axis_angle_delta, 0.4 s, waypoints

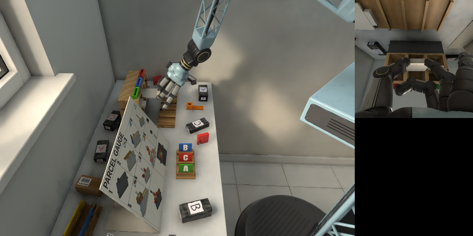R 801 246 155, 42 45 -78, -71 70 2, 35, tips 0 -21 179, 30 113 166, 0 37 182, -30 -25 119. Base. Camera 17 814 840, 57 -48 -67, -65 -76 0

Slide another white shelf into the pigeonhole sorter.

position: 1.0 1.0 0.0; gripper: 2.0; thumb: 0.0 0.6 -0.2; index: 0.0 0.0 0.0; middle: 0.0 -1.3 -0.2; ring: 0.0 0.0 0.0
